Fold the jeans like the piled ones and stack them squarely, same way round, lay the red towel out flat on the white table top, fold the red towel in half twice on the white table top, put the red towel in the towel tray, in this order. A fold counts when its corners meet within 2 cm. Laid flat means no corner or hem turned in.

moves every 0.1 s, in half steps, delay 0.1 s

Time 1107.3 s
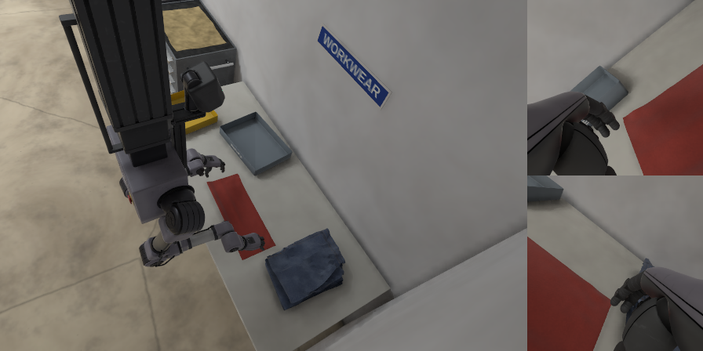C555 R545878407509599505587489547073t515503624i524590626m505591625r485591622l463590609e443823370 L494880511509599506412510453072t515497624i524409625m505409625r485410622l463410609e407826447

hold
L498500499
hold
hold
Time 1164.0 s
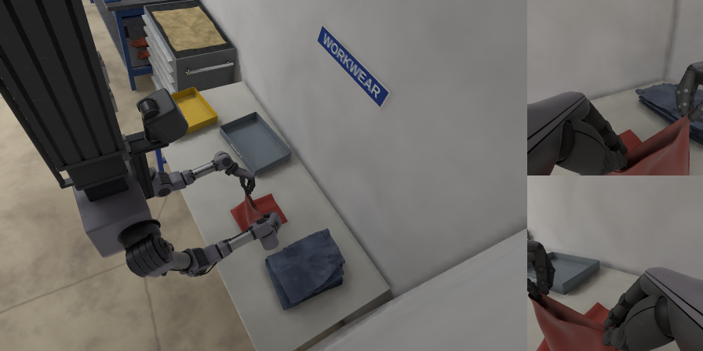C555 R559859436467580550572487568000t515539625i521552626m505551627r489547622l472548609e484821362 L539859471524580446403513477000t514460625i521450626m505451626r489453622l472452609e437821448

R470500483 L470502483 B517500500
R472498484 L472500484 B517500500
R470500483 L470500483 B517500499
R469502482 L469500482 B518500499
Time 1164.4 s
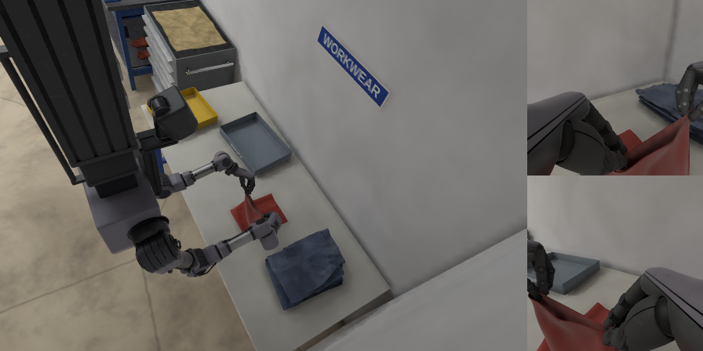C555 R559859436467580551572487568000t515539625i521552626m505551627r489547622l472548609e484824362 L539859471524581446403513477000t514460625i521450626m505451626r489453622l472452609e437824447

R470500483 L469500482 B518500500
R470500483 L469500485 B518500500
R467500481 L466500483 B518499500
R467500481 L469500482 B518499500
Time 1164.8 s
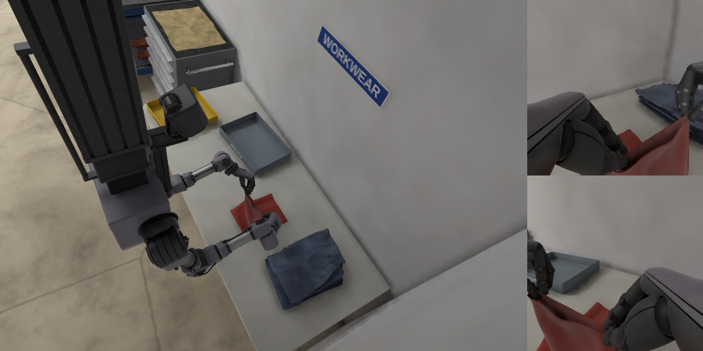C555 R559859436467580551572487568000t515539625i521552626m505551627r489547622l472548609e483827363 L539859471524580446403513478000t514460625i521449626m505451626r489453622l472452609e437826447

R469500482 L469500482 B518500500
R469500485 L469500485 B518500500
R468500484 L468500484 B518500500
R471500482 L470500483 B517500500
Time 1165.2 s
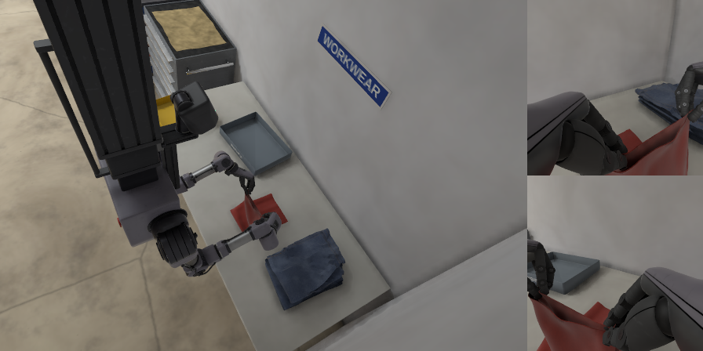C555 R559859436467580551572487568000t515539625i521552626m505551627r489547622l472548609e483828364 L539859471524581446403513478000t514460625i521450626m505451626r489453622l472452609e438828446

R470500481 L469500482 B517500499
R468500484 L468500484 B517500499
R470500483 L470500483 B517500500
R474500485 L472500484 B517500500
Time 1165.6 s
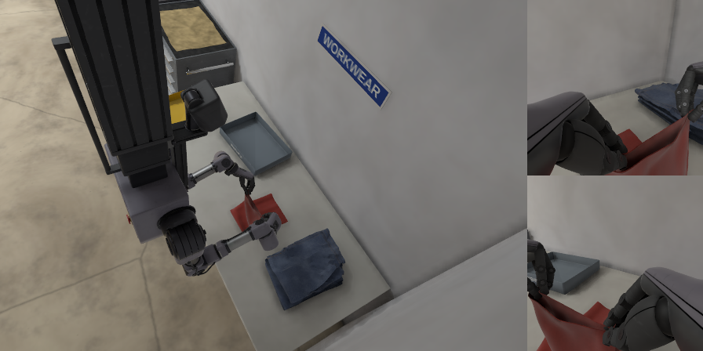C555 R559859435467580551572487568000t515539625i521552626m505551627r489547622l472548609e482829365 L539859471524580446403513478000t514460625i521450626m505451626r489453622l472452609e439829445

R472500484 L472500484 B516500500
R474500485 L474500485 B516500500
R474500485 L474500485 B515500500
R476500486 L474500485 B514500500
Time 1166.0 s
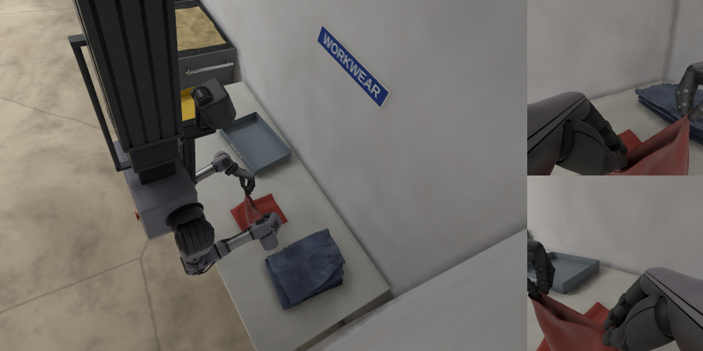C555 R559859436467580551572487568000t515539625i521552626m505551627r489547622l472548609e482830365 L539859471524580445403513478000t514460625i521450626m505451626r489453622l472452609e439830445

R476500486 L475500488 B514500500
R476500486 L476502489 B513500500
R479500488 L478500490 B512500499
R481500489 L479500488 B511500499
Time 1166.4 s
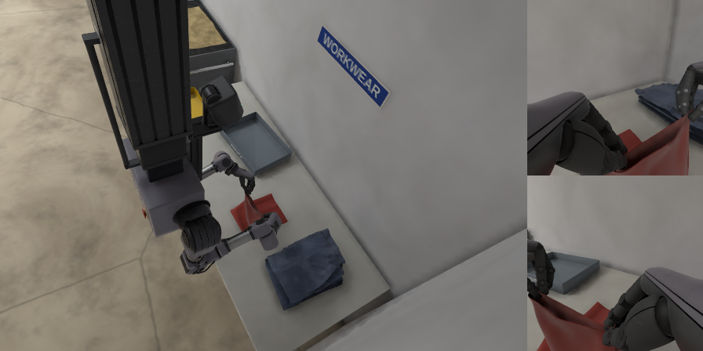C555 R559859436467580551572487568000t515539625i521552626m505551627r489547622l472548609e482829366 L539859471523580445403513478000t514460625i521450626m505451626r489453622l472452609e440829444

R481500489 L481500489 B511500500
R483500490 L483500490 B511500500
R484500491 L484498491 B510500500
R485500490 L484500491 B508500500
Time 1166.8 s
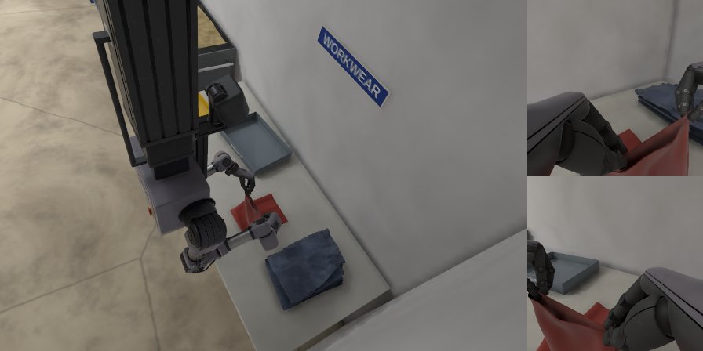C555 R559859436467580551572487568000t515539625i521552626m505551627r489547622l472548609e482829367 L539859471523580445403513478000t514460625i521450626m505451626r489453622l472452609e440829444

R486500492 L486502492 B507500500
R488500493 L487500495 B507500500
R491500495 L491498495 B506500500
R493500496 L493500496 B505500500
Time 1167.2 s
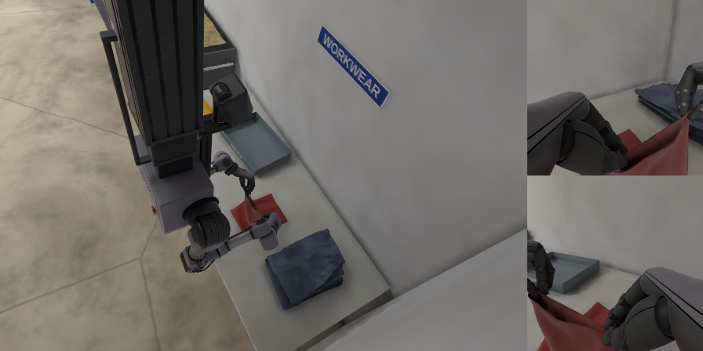C555 R559859436467580551572487568000t515539625i521552626m505551627r489547622l472548609e482829368 L539859471523580445403513478000t514460625i521450626m505451626r489453622l472452609e440829444

R493500496 L493502496 B504500500
R495500497 L494500499
B502500500
R498500499 L498500499
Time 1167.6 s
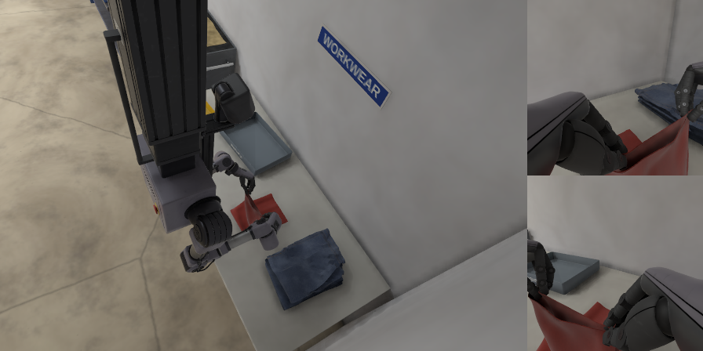C555 R559859436467580551572487568000t515539625i521552626m505551627r489547622l472548609e482828368 L539859471523580445403513478000t514460625i521450626m505451626r489453622l472452609e441828443

hold
hold
R499500497
hold
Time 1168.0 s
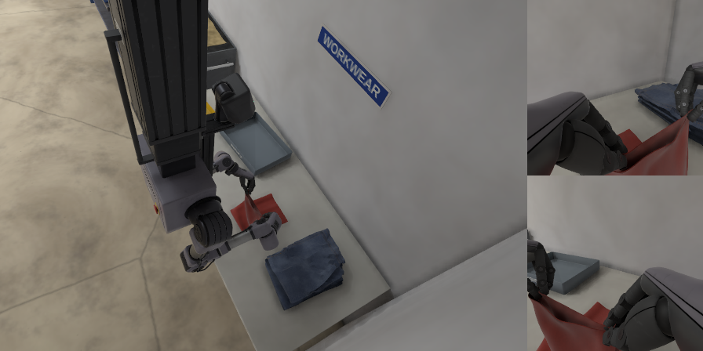C555 R559859436467580551572487568000t515539625i521552626m505551627r489547622l472548609e482828368 L539859471523580445403513478000t514460625i521450626m505451626r489453622l472452609e441828443

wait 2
R500500500
R502502501 L502502501
R510512506497502501500 L510512506501498503500
R519524511495502502500 L519522511502496505500
R525530516494504503500 L524528514501496507500
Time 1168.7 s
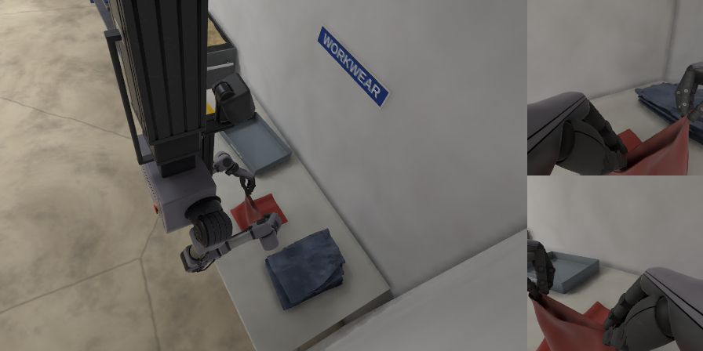C555 R560860436467580550573488568000t515539625i521552626m505551627r489547622l472548609e482828368 L540860471523581446403512478000t514460625i521450626m505451626r489453622l472452609e442828444

R525530516494504503500 L525528516501496507500
R524530515494504503500 L523528517501496507500
R524530514494504503500 L524528515501496507500
R524530514494504503500 L524528514501496507500
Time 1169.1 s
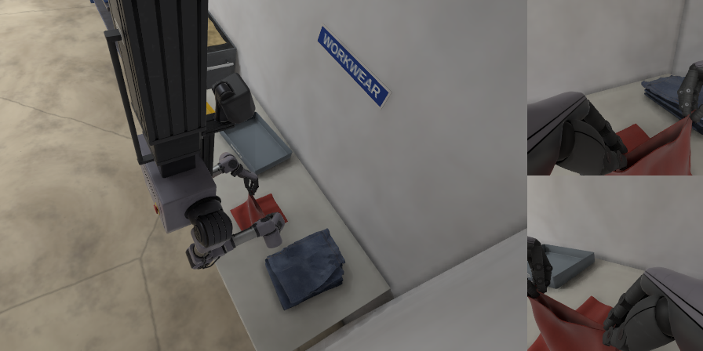C555 R565866439466581547574493566000t515539625i521552626m505551627r489547622l472548609e488829372 L545866474520582446403508475000t514460625i521450626m505451626r489453622l472452609e447829446

R526530515492504502500 L524528514501496507500
R524530515492502502500 L524528515501496507500
R522530514494502503500 L524530515500496509500
R524532514493504505500 L522532514501496510500
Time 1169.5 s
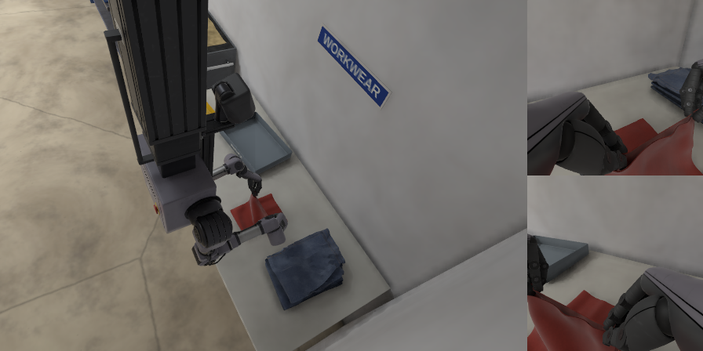C555 R570873442465583544576498565000t515539625i521552626m505551627r489547622l472548609e493829376 L550872477517583447404502472000t514460625i521450626m505451626r489453622l472452609e453829449

R525532512490504506500 L522530514501496510500
R524532514490504506500 L524530515500496509500
R524530514493504505500 L524530515500496509500
R524530515493504505500 L524532514500496512500
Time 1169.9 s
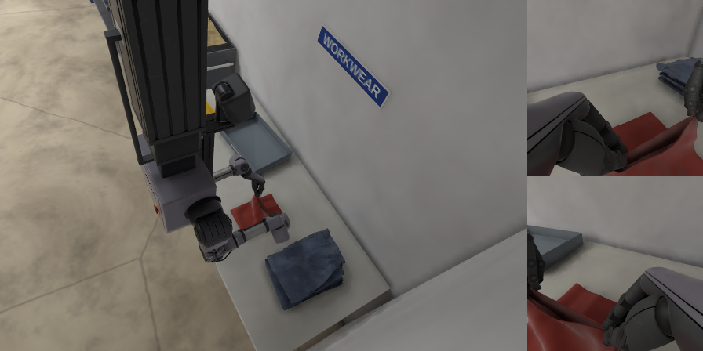C555 R575880445462583540577505563000t515539625i521552626m505551627r489547622l472548609e500828379 L555879480513584447405496470000t514459625i521449626m505451626r489453622l472452609e460829453

R523528513491504504500 L523528513501496510500
R516518509 L516518509
hold
L498502499
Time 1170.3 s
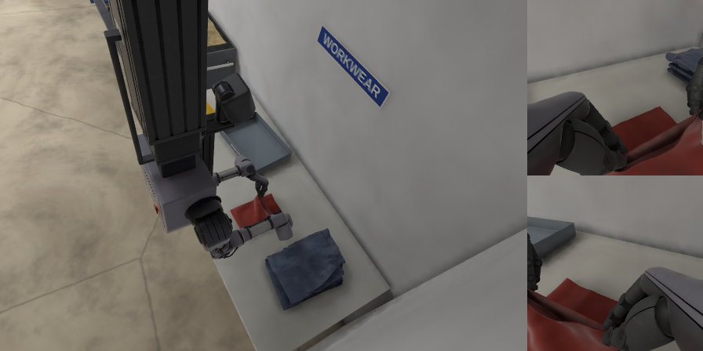C555 R580885448460584537579510561000t515539625i521552626m505551627r489547622l472548609e506827383 L559884483509585447406490468000t514459625i521449626m505451626r489453622l472452609e466828456

hold
hold
R503502502499502502500 L504500505498498503500
R509504505495502504500 L508504507499498506500
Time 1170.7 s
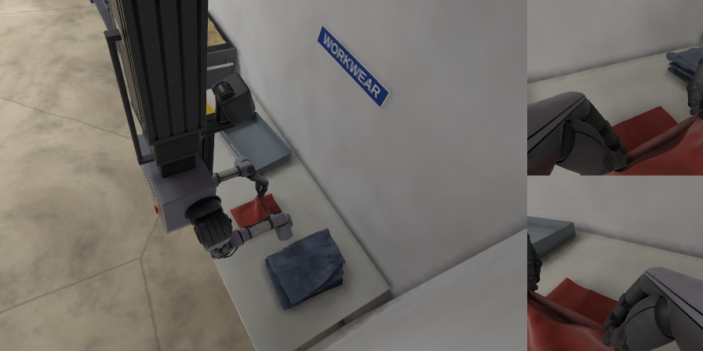C555 R579885447461584537579510561000t515539625i521552626m505551627r489547622l472548609e506827383 L559885483509585448406490468000t514459625i521449626m505451626r489453622l472452609e466828456

R514504508495502504500 L511504509499498506500
R514502508495502504500 L512504507499496506500
R511506504494504503500 L512504507499496506500
R513504505494504503500 L510506506501498507500
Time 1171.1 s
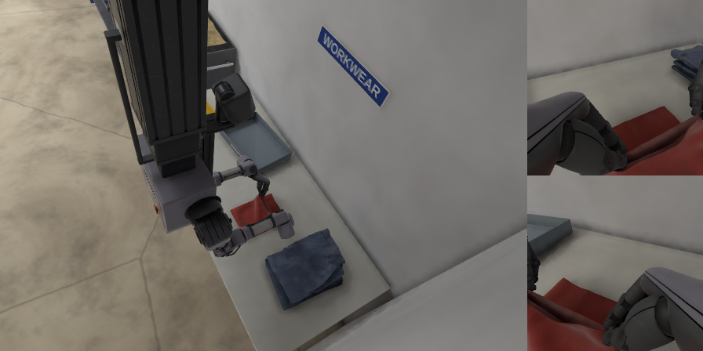C555 R581887449458584535579515559000t515539625i521552626m505551627r489547622l472548609e510826385 L561886484506584447407485465000t514459625i521449626m505451626r489453622l472452609e470827458

R512504507 L512504507502498505500
R512502507496502503500 L512504507500498504500
R510504506 L512504507500498504500
R512502507496502503500 L513502510
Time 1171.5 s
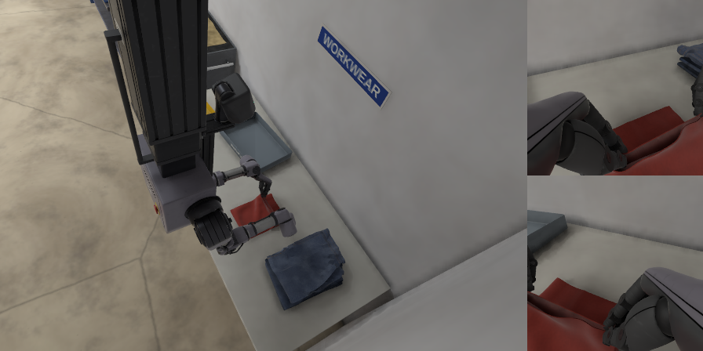C555 R584887450457584533580518557000t515539625i521552626m505551627r489547622l472548609e512826387 L564887485504584447408482464000t514459625i521449626m505451626r489453622l472452609e473826459

R512502507 L512502507501498503500
R512500507497500501500 L510502506501498503500
R505502503497500501500 L507500504501500503500
hold
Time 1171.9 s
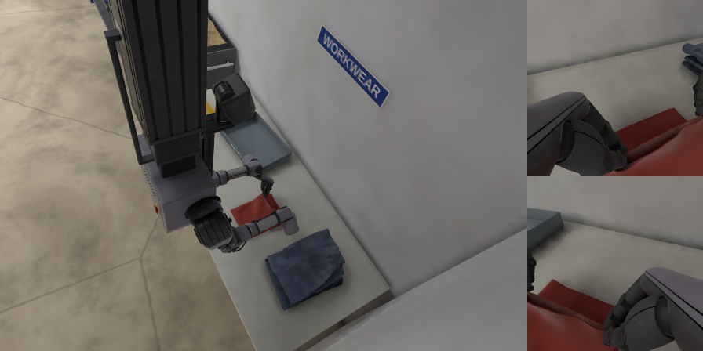C555 R586888451456584532580520556000t515539625i521552626m505551627r489547622l472548609e516824389 L566887486503585447409480463000t514459625i521449626m505451626r489453622l472452609e476825461

hold
R501500498
hold
hold
hold
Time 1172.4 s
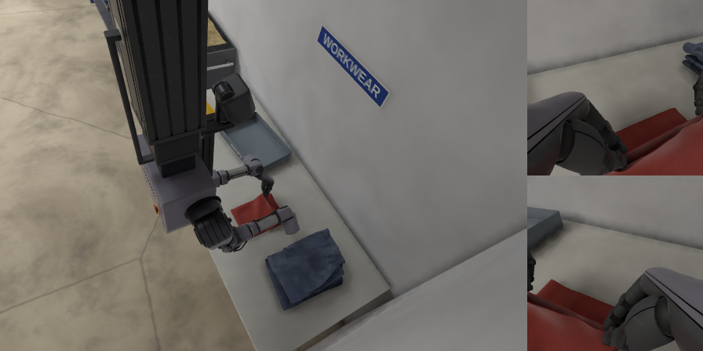C555 R586888451456584532580521556000t515539625i521552626m505551627r489547622l472548609e516824389 L566887486502585447409479464000t514459625i521449626m505451626r489453622l472452609e477825461

R503502502 L503502504499498502500
R507502504497502501500 L506502506
R509500505 L510502508499498502500
R509500505498502503500 L508502507
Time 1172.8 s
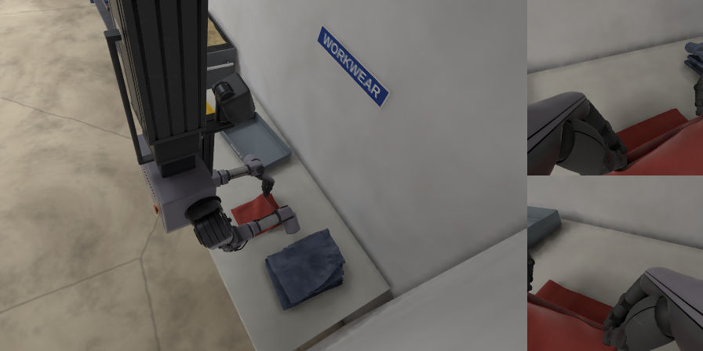C555 R587888452456584531581522555000t515539625i521552626m505551627r489547622l472548609e517824389 L567888487502584446410478463000t514459625i521449626m505451626r489453622l472452609e477824461

R507502504 L507502504500500504500
R510502503 L507502504
R510502503499500502500 L510500506499498502500
R509504505496502503500 L508502507499498502500
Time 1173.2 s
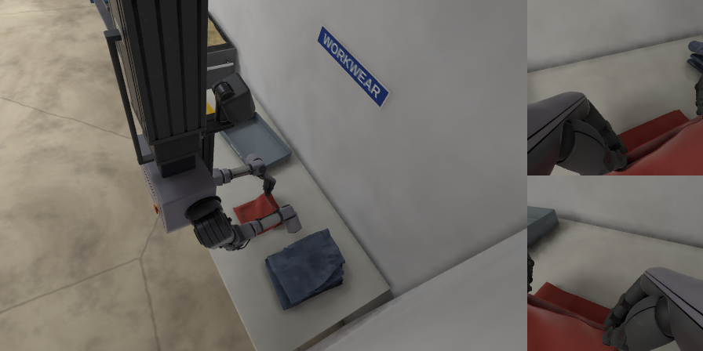C555 R589889453455584531581523554000t515539625i521552626m505551627r489547622l472548609e519823391 L569888488500584446410476463000t514459625i521449626m505451626r489453622l472452609e480823463

R509502505 L506502506501498503500
R509502505497502501500 L509502505501498503500
R507504504497500501500 L510502503500498504500
R507504504496500503500 L509502505
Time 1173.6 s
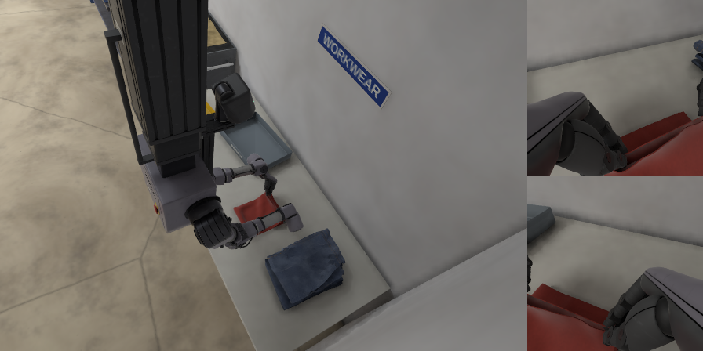C555 R591889453454584530581526553000t515539625i521552626m505551627r489547622l472548609e522822392 L571889489500584446411475461000t514459625i521449626m505451626r489453622l472452609e482822464

R509502505 L506504506501500503500
R509502505497502501500 L506504506501500503500
R506502501
hold
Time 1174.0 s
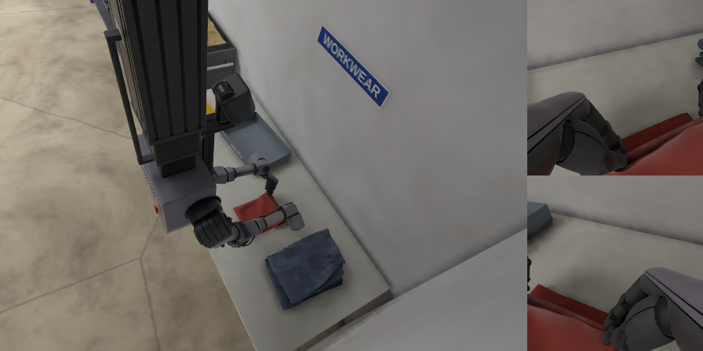C555 R592890454454584528581527552000t515539625i521552626m505551627r489547622l472548609e524820393 L572889490498584446412473461000t514459625i521449626m505451626r489453622l472452609e485821466

hold
L500500500
hold
R502502501499500502500 L502502501499500502500
R505506503498502503500 L504506505498498503500
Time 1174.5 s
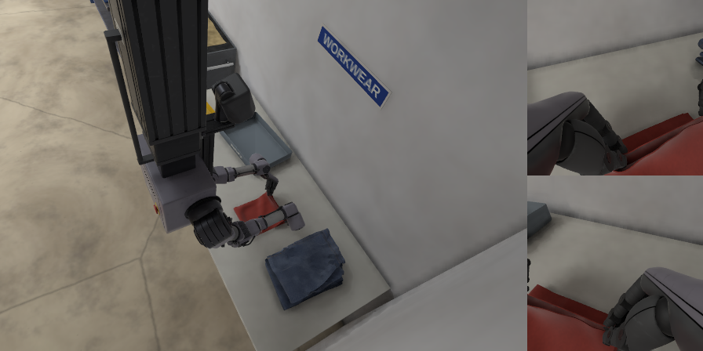C555 R592890454454584528581527552000t515539625i521552626m505551627r489547622l472548609e525820394 L572889490498584446412473461000t514459625i521449626m505451626r489453622l472452609e485821466

R510508506496502503500 L510508508500496504500
R510510506496502503500 L512510507500496504500
R510510506496502503500 L510512503500498504500
R509512505496504503500 L509512505500498504500
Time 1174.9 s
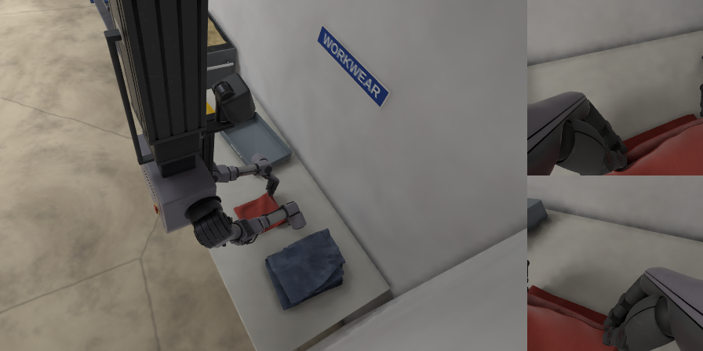C555 R594892455452583527581530550000t515539625i521552626m505551627r489547622l472548609e528818395 L574891491496584445414469459000t514459625i521449626m505451626r489453622l472452609e488819468

R508512507496504503500 L509510505500498504500
R508514507495502504500 L509512505500496504500
R508512507497502505500 L509514505499496506500
R509512505498504503500 L509512505497496505500
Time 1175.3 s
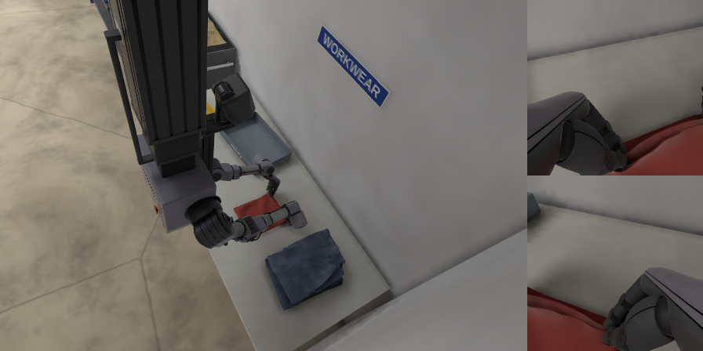C555 R596895457450583526581534548000t515539625i521552626m505551627r489547622l472548609e533815397 L575894491494583445416466458000t514459625i521449626m505451626r489453622l472452609e492816470

R507514504498504503500 L509512505
R507514504498504503500 L507514504498498503500
R506512501496502503500 L507510504498498503500
hold
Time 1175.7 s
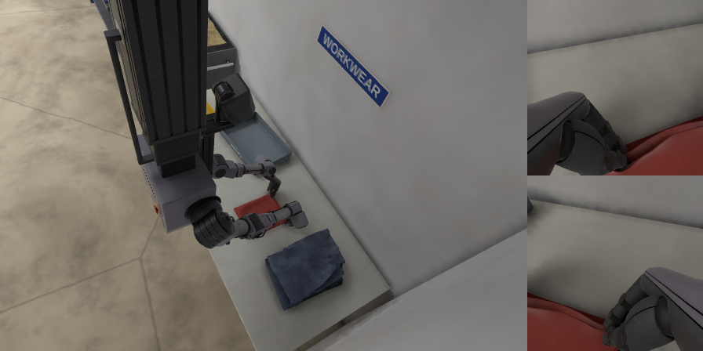C555 R597898457449582526581537545000t515539625i521552626m505551627r489547622l472548609e538812399 L577897492493582443418463457000t514459625i521449626m505451626r489453622l472452609e497812473

L499502502
hold
R500500500
hold
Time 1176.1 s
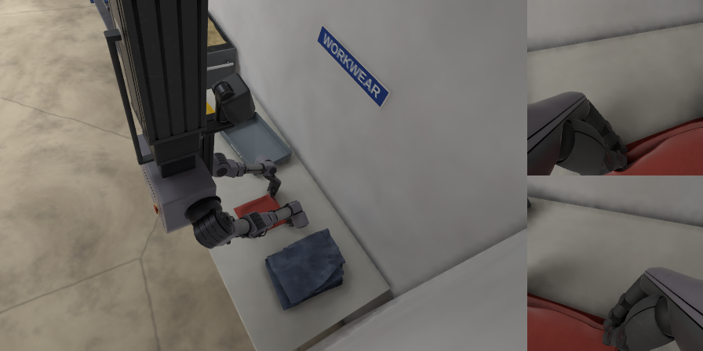C555 R597898457448582525581537545000t515539625i521552626m505551627r489547622l472548609e539810400 L577897493493582443418463457000t514459625i521449626m505451626r489453622l472452609e498811474

hold
L500500500
R500500500
R502500501 L502500501
R503500502 L503500502
R505502503 L505500503
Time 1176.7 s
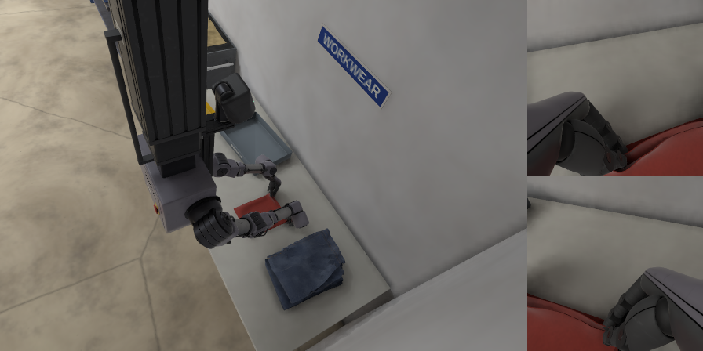C555 R597898458449582525581537545000t515539625i521552626m505551627r489547622l472548609e540810400 L578897493493582443418463457000t514459625i521449626m505451626r489453622l472452609e498811474

L505502503
R503500502500502500500
hold
R500500500
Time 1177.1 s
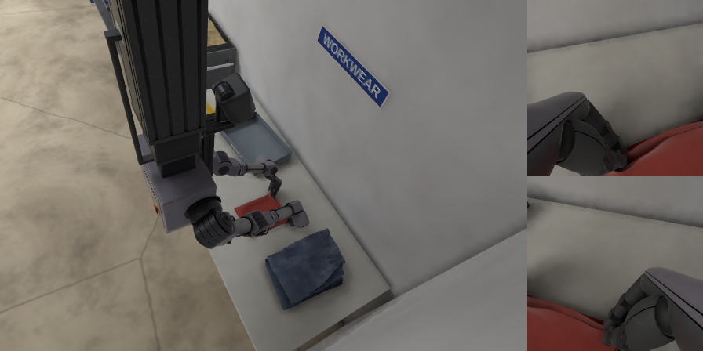C555 R598898458449582526582537544000t515539625i521552626m505551627r489547622l472548609e541808401 L578897493493582443418463457000t514459625i521449626m505451626r489453622l472452609e500809476

hold
hold
R507498504504500493500t502518493i499491497m500494496r500504500l499504501 L507498504504498493500t503483493i499510496m500503497r500496500l499496501
R514498508509500484500t501501497i501505499m500508499r499513501l497513501 L514498508509498484500t501500498i500495500m500490500r499487501l498489501
R517500510512500479500t500487499i501514500m500514499r498523502l496519501 L517500510512500479500t501514499i501485500m500484500r498477502l496481500
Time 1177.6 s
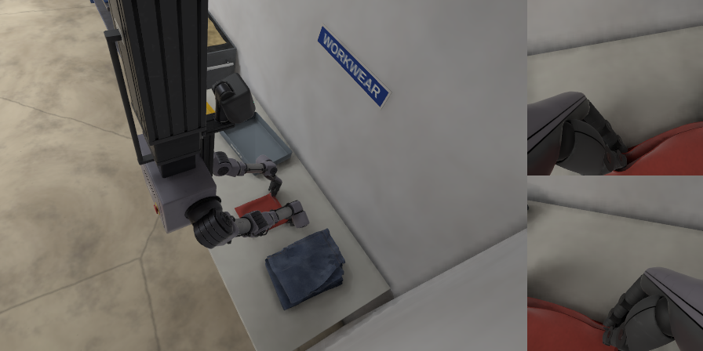C555 R600898459453584528583532545000t515539625i521553626m505553627r489552622l471553610e540810400 L580897494497584445416468455000t514459624i521448626m505448626r489448622l471448610e498811475

R517500510513500477500t500484500i502517500m500517499r499516500l496517500 L519500511513500477500t501518500i502484500m500482500r499484500l496483500
R521498512513500477500t500484501i501514500m500513499r499507499l498510499 L519500511513500477500t500517500i502484499m500487499r499493499l498489499
R518500512514500478500t500493500i501506499m500506499r500504498l499505499 L519500511513500477500t500508500i501493499r500497498l499495499
R512502507509500484500 L512500507509500484500t500502500m500498500r500497499
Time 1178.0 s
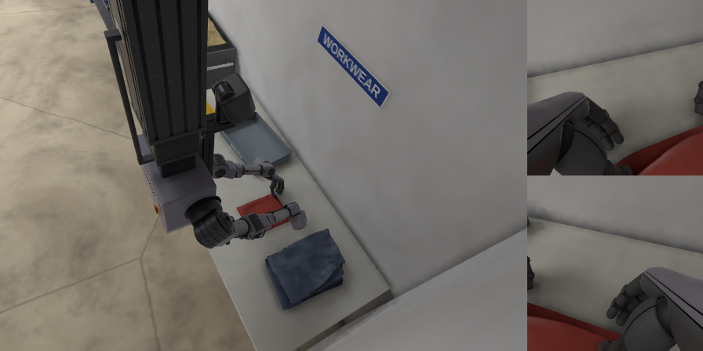C555 R604898461465587534587516547031t515524624i523570626m505570625r487567622l467569610e537812399 L584897496509587452413484454030t515476624i522431625m505431625r487433622l467431610e496813473

hold
Rr500501500
hold
hold
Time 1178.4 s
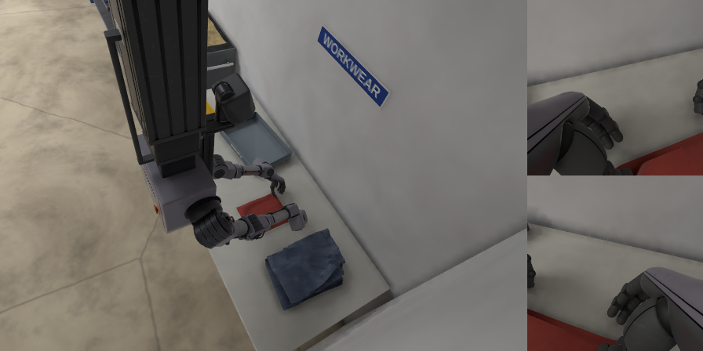C555 R605898462469588537587511547032t515523624i523570625m505570625r487570621l467571609e537812399 L585897497514588454412489453032t515477624i523430625m505430625r487430621l467430609e495813473

R509498505504500497500 L510498508502500497500
R518496508505500496500 L517496514503500495500
R527490506504498493500 L519492520504502493500
R526486503503496495500 L514488519503504495500
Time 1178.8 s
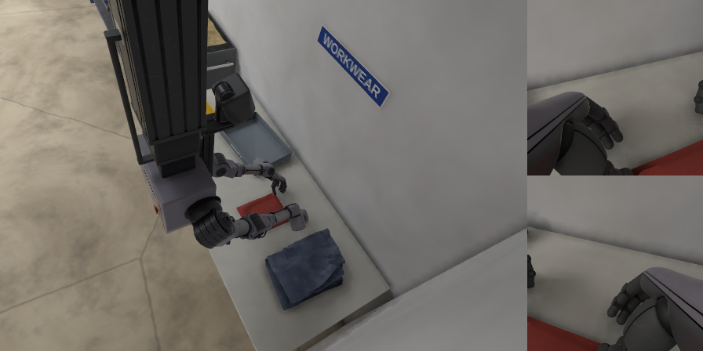C555 R608897463471588539588508548032t515523624i523570625m505570625r487570621l467571609e539811399 L588897498516588455412492453032t515477624i523430625m505430625r487430621l467430609e497812475

R522486498503496495500 L507486520503504495500
R521484496503496495500 L508482518503504495500
R515482490502494497500 L500482516502506497500
R510480487501494498500 L495480513501506498500
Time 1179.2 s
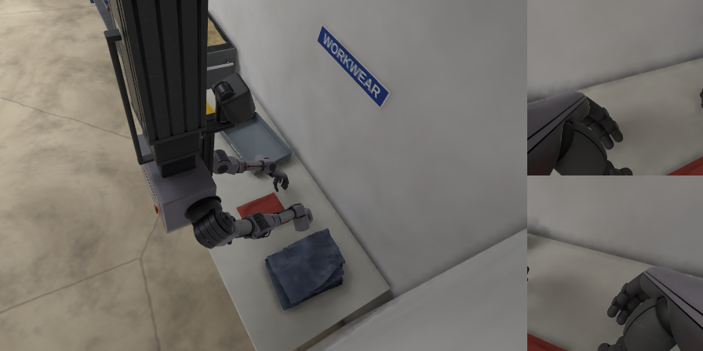C555 R613894462473588539586503551032t515523624i523570625m505570625r487570621l467571609e543809398 L590893503518588457410497457032t515477624i523430625m505430625r487430621l467430609e498810478

R508478486501496498500 L490478513501504498500
R507478488502496497500 L491478513502504497500
R508476486502496497500 L492478514502504497500
R508478486501496498500 L495478513501504498500
